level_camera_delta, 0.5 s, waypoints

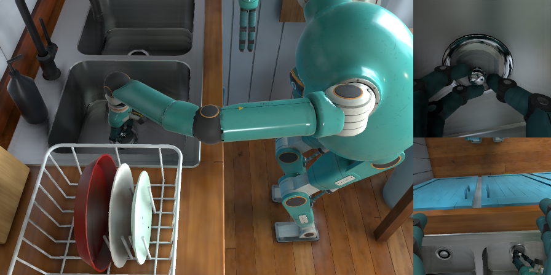R 106 719 917, 0 100 0, -2 0 -100, 126, tips 0 -75 146, 12 74 147, -12 74 147. L -275 1000 754, -14 99 3, -35 -2 -93, 10, tips 0 13 145, 12 -22 145, -12 -4 142. Camera 1775, 0 80 60, 100 0 0

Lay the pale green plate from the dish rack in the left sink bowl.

R500500500 L509448495496506500508t500504501i500500501m500491502
